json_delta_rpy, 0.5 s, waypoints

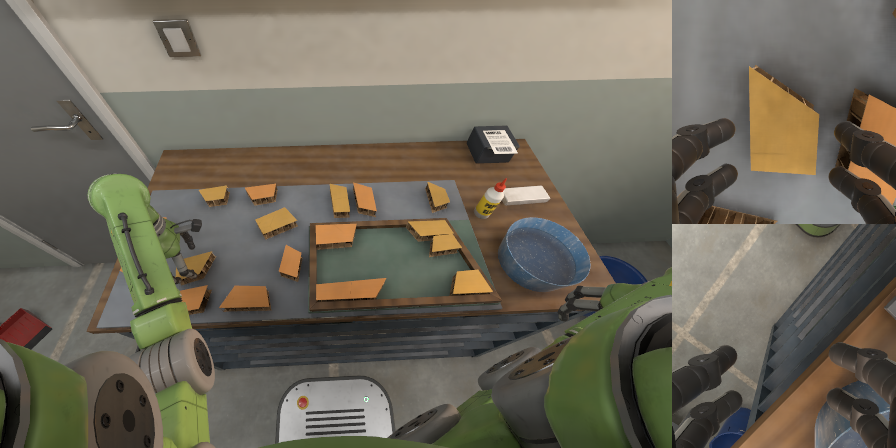R 229 -528 109, 0 0 -100, 75 66 0, 64, tips 18 -40 147, 18 40 147, -18 40 147, -18 -40 146. L 432 358 70, 0 0 -100, -96 -28 0, 69, tips 18 43 147, 18 -42 147, -18 -42 147, -18 42 146. Base. Head -3 56. Camera 103 -4 705, 56 -3 -83, -5 -100 0

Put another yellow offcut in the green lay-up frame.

{"right": {"position": {"x": -0.3, "y": 0.0, "z": 0.1}, "thumb": {"thumb_x": 0.0, "thumb_y": -0.1, "thumb_z": 0.0}, "index": {"index_x": 0.0, "index_y": -0.1, "index_z": 0.2}, "middle": {"middle_x": 0.0, "middle_y": -0.1, "middle_z": 0.2}, "ring": {"ring_x": 0.0, "ring_y": -0.1, "ring_z": -0.6}}, "left": {"position": {"x": 0.0, "y": 1.0, "z": -24.4}, "grip": 0.44, "thumb": {"thumb_x": 0.0, "thumb_y": -7.5, "thumb_z": -1.0}, "index": {"index_x": 0.0, "index_y": 9.3, "index_z": -1.0}, "middle": {"middle_x": 0.0, "middle_y": 10.3, "middle_z": -1.0}, "ring": {"ring_x": 0.0, "ring_y": -10.3, "ring_z": -1.0}}, "base": {"forward": 0.0, "left": 0.1, "turn_left": 0.0}}
